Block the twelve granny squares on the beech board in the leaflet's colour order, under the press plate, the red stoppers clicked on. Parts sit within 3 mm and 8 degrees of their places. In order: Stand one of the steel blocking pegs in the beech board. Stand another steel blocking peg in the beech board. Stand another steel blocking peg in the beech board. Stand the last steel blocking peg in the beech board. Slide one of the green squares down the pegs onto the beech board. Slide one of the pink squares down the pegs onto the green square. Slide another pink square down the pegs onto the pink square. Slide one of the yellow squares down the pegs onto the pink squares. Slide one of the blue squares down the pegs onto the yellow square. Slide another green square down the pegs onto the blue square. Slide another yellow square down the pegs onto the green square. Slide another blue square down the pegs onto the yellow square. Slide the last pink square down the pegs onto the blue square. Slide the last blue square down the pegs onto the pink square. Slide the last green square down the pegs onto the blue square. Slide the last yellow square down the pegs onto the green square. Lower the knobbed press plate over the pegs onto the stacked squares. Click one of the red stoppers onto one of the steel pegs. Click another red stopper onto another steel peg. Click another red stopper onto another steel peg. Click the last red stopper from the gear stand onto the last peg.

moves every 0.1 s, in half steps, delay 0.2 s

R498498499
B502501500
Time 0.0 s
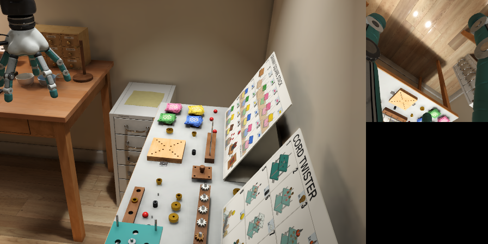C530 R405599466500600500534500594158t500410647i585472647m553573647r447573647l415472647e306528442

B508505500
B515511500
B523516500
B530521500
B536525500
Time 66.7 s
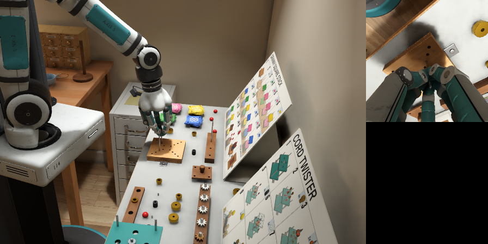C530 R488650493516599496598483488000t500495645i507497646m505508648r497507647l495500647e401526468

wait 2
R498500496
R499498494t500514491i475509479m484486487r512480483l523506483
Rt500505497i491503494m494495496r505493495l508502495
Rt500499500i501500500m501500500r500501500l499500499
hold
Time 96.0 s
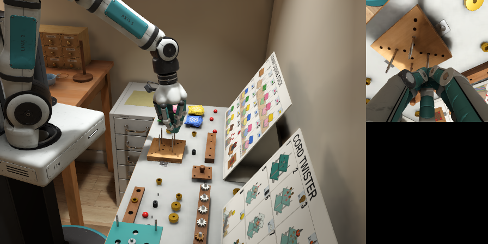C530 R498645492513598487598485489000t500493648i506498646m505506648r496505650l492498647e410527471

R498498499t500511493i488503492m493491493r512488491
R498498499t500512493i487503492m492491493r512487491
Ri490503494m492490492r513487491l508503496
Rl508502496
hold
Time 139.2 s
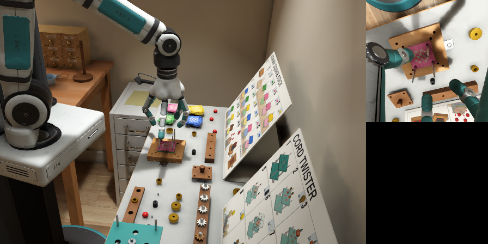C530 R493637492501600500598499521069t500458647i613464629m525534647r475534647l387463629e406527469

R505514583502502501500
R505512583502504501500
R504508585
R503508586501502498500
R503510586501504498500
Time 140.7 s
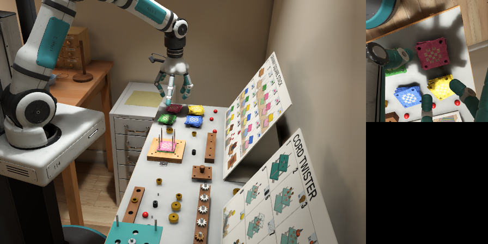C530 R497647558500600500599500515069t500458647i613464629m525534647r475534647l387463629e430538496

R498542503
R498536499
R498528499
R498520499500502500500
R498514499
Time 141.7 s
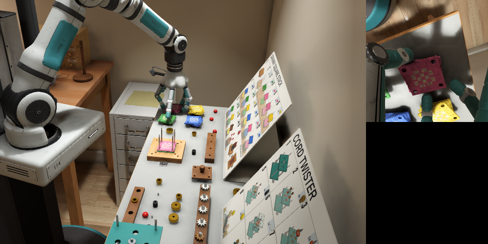C530 R497660561500600500599500515069t500458647i613464629m525534647r475534647l387463629e435542501

hold
R498500499
Rt500502500m498498500r502498500
R499500497t500505500m496495500r504495500
Rt500505500
Rt500505500m497495500r504495500
Rt500505500m497495500r504495500
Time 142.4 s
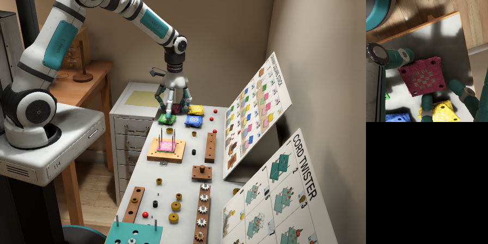C530 R497661561500600500599500515062t500461647i613464629m523532647r477532647l387463629e435542502

Rt500501500m496495500r501499500
Rt500502499m499499499r501498499
Rt500506498i498500502m497497498r503495498l501501501
Rt500509497i494502505m497497498r505493497l505502505
R498496499l507502506
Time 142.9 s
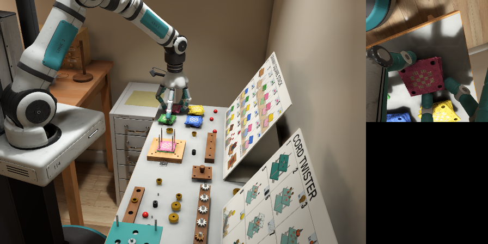C530 R497661560500600500599500515055t500463647i613464629m520527647r479529647l387463629e435542501

R498492499i494502505r504492498
R498488499i494502505m498497499r504492497l506502505
R498486499i494502505l506502505
R498482499i494502504l506502505
R498478499i494502504l506502504
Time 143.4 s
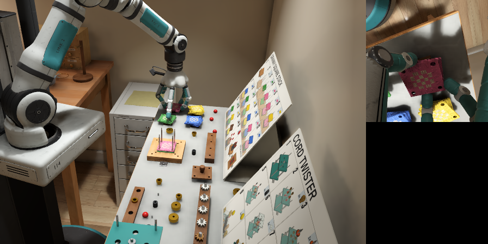C530 R497659561500600501599500515053t500465646i604466637m520527646r480529647l395466636e434542501

R498472499i493502504m497497499l503501502
R498466499i493502504
R498458499i494502504l503501502
R499454494i494502503
R498450480
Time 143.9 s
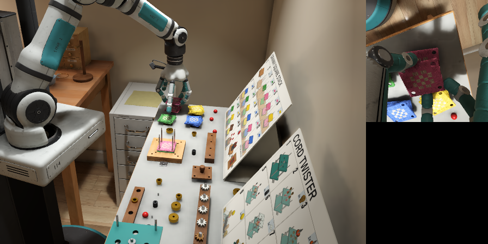C530 R497652561500600501599500515052t500465646i595469642m519527646r480529647l401468640e432540499

R497452463500498500500i498501501
R494466445i498501501
R494482430500498500500
R492490422
R491492419498498499500
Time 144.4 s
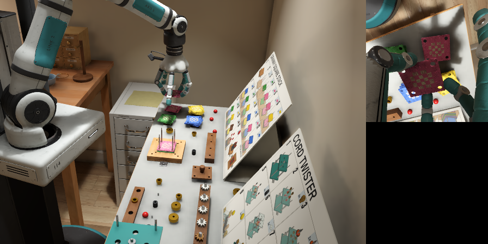C530 R497642549500600501599500516052t500465646i590471645m519526646r479529647l404469642e426534490

R492492418498496499500
R492492418
R494494416499498502500
R495496414499498502500
R494494416
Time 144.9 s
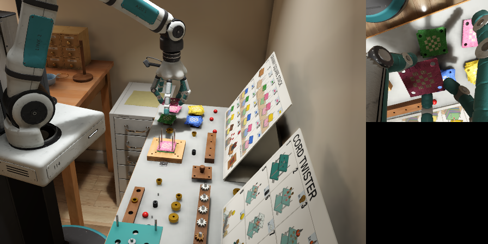C530 R495640530501600501598499518052t500465646i589471645m519526646r479529647l404469642e419530481

R492490418498498499500
R492488422498496499500
R493492428
R496496431m498498499r503492497
R496500434
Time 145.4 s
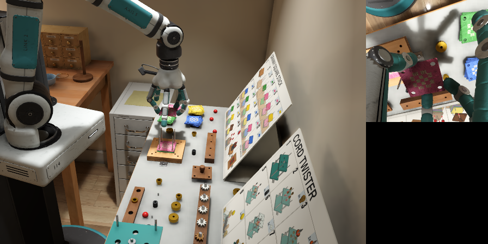C530 R494638508501600501598499521052t500465646i589471645m519526646r479529647l404469642e411528473

R498504440
R498508447
R496506457
R497506467
R497506482
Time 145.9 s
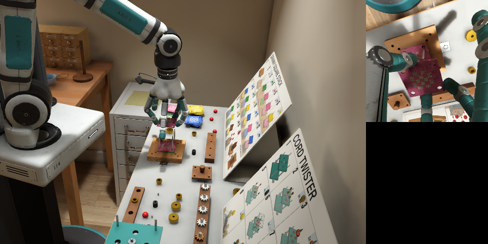C530 R493640492500600501598500521052t500465646i589471645m519526646r479528647l404469642e407527469

R500508493
R498508499
R497506501
Rm499499500r505492497
hold
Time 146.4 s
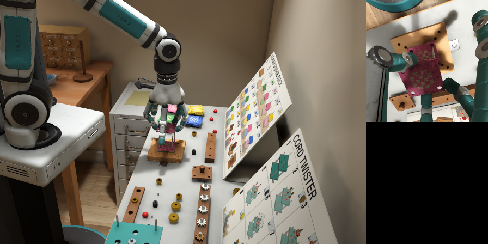C530 R493642489500600500598500521052t500465646i589471645m519526646r479528647l404469642e407527469

hold
R500500500500498500500
R501502503500494500500
R500504504500494500500
R497508501
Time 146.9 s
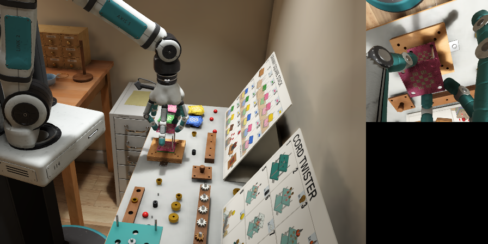C530 R493642489500600500598500522053t500465646i589471645m519527647r479528647l404469642e407527469

R497508498
R499506497
R499504497
R498504499
R498504499
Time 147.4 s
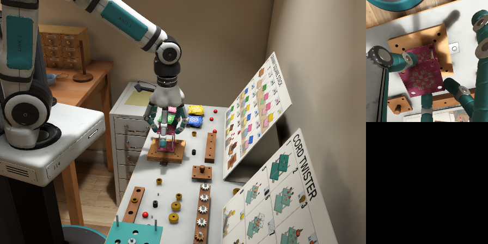C530 R493644489500600500597500524053t500465646i589471645m519527647r479529647l404469642e409527469

R498504499
R498502499
R498502499
R498504499
R498504499
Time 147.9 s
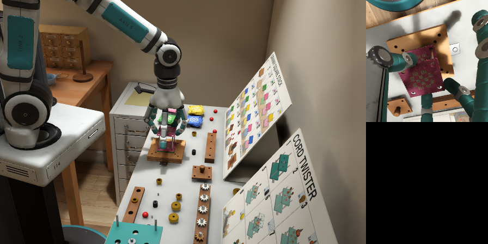C530 R493646489500600500597500524053t500465646i589471645m519527647r479529647l404469642e410527470

R500502500
R500502500
R499504497
R499504497
R498504499
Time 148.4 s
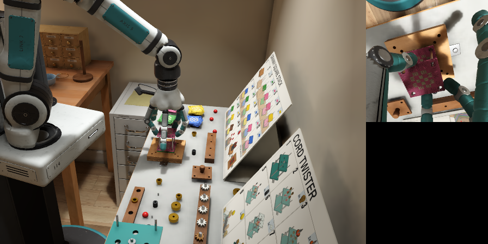C530 R493647489500600500597500524053t500465646i589471645m519527647r479528647l404469642e411527470

hold
R497504498
hold
R498504499
R498506499m498497498
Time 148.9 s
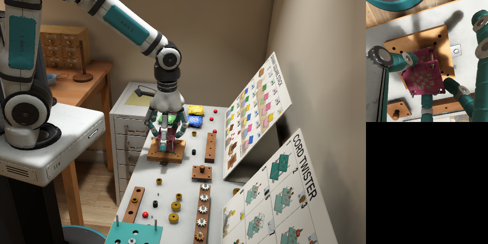C530 R493648489500600500597500524052t500465646i589471645m519526646r480529647l404469642e411527470

R498510499
R498510499m500498500r503492498
R498508499
R498508499m501500500r503491497
R498510499
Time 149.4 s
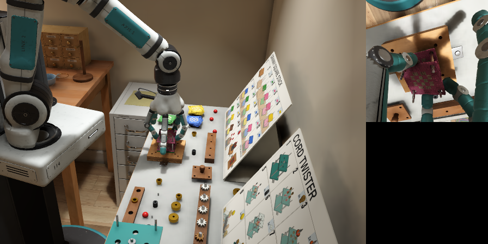C530 R493651489500600500597500524051t500465646i589471645m518525646r480529647l404469642e413528470

R498510499
R498508499
R498508499m500499500r503492498
R498508499
R498508499
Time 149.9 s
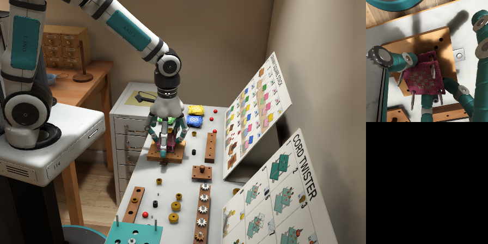C530 R493654489500600500597500524051t500465646i589471645m519525645r479529647l404469642e415528471

R498508499
R498508499m499499499r505492497
R497508498
R497508498
R498508499
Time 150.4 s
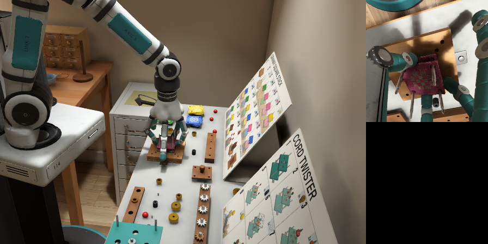C530 R493656489500600500597500524051t500465646i589471645m519524646r479529647l404469642e416528471

R500506500
R500504500
hold
Rm498499500r504493498
R498500499
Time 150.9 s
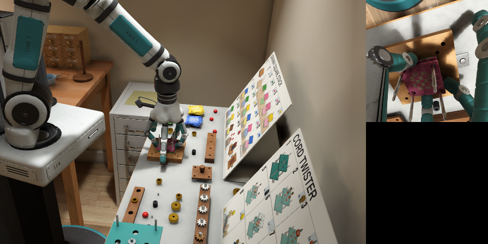C530 R493658489500600500597500524051t500465646i589471645m520525645r479529647l404469642e418529472

hold
Rt500504499m498499499r503495499
Rt500501500m500500499r501499500
Rt500499500r500500499
Rm501501500r500501500
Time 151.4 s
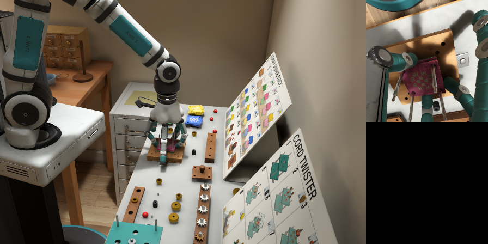C530 R493658490500600500597500524052t500465646i589471645m520525646r479529647l404469642e418529472

Rt500499500r499500500
Rt500499500m501501500r499501500
Rt500496500m502503500r498503500
Rt500493499i510497495m504507500r496505499l493498495
Rt500495500i513495492r497504500l488496491
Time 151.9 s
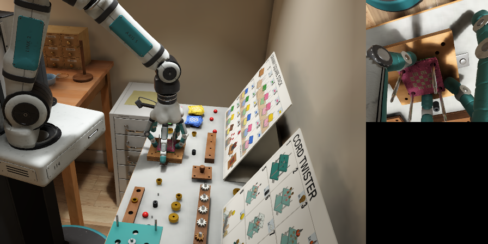C530 R493658490500600500597500524056t500463647i589471645m521526646r478531647l404469642e418529472

Ri517494489m503506501r498502500l488496491
Ri514495489l491497492
Ri511496491l493498494
Ri507498494
hold
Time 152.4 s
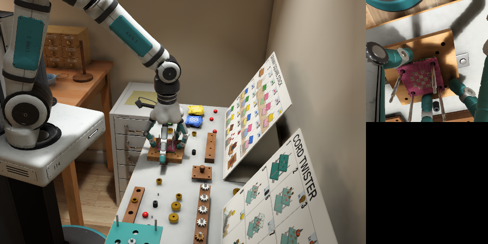C530 R493658490500600500597500524069t500458647i607465634m525534647r475535647l392465633e418529472

hold
R498484499i501500499
R498468499
R498456499
R498448496l500500499
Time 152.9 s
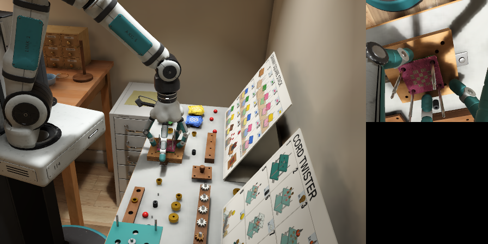C530 R493656490500600500597500524069t500458647i612464630m525534647r475535647l388464630e417529471

R498440496
R499434502
R506442520
R516458543500498500500l500500501
R526480564500494500500l499500500
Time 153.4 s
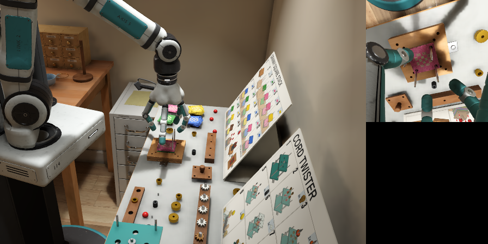C530 R493639491500600500597499524069t500458647i612464629m525534647r475535647l388464629e407527469

R532500577502492501500
R531512583502490501500
R530514585500488500500
R529512586501488498500
R530510587503490499500
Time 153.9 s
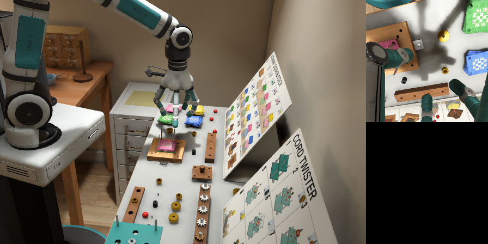C530 R501639509500600500595500530069t500458647i612464629m525534647r475535647l388464630e416529474

R532510586503490499500
R533512584501488498500
R533512584501488498500
R531510583501490498500
R527506578501490498500
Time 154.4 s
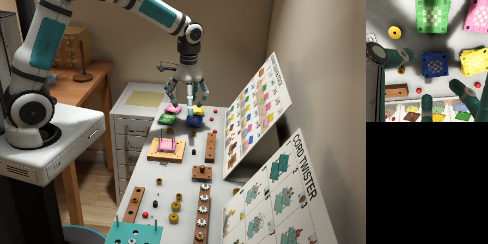C530 R510642533500600500592500540069t500458647i612464629m525534647r475535647l388464630e430534485

R524504571503492499500
R522510563503494499500
R520522555
R513536536
R503546514
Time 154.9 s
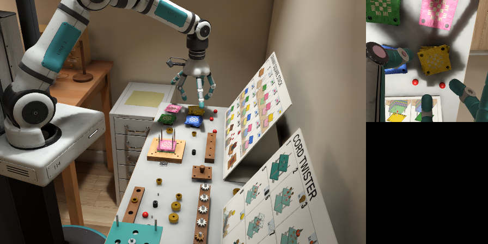C530 R518646555500600500588500547069t500458647i612464629m525534647r475535647l388464630e442545499

R499544502
R496536500
R496526500
R497518498
R498512499
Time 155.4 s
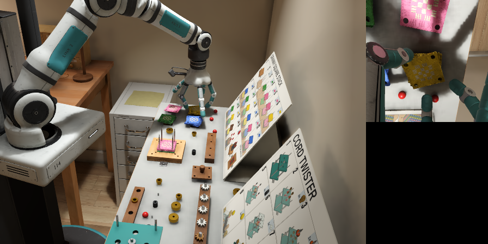C530 R519657557500600501588500547069t500458647i612464629m525534647r475535647l388464630e445548502

R498506499
R498504499
hold
hold
R498498499
